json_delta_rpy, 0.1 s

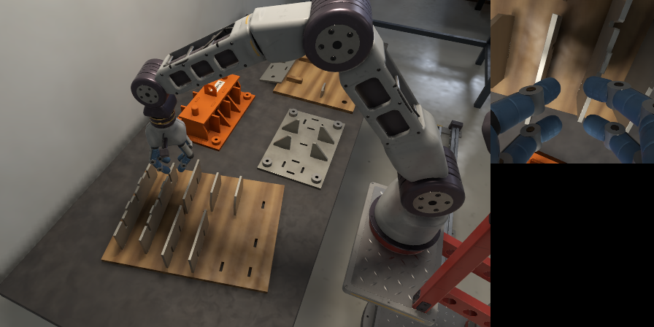R 885 131 140, 0 0 -100, 85 52 0, 18, tips 18 -17 146, 18 17 146, -18 17 146, -18 -17 146. Base. Camera 468 618 840, 26 -60 -75, -92 -40 0

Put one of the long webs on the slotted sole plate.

{"arm": {"position": {"x": 14.3, "y": 18.8, "z": -1.6}, "rotation": {"roll": 0.1, "pitch": -0.1, "yaw": -3.8}}}
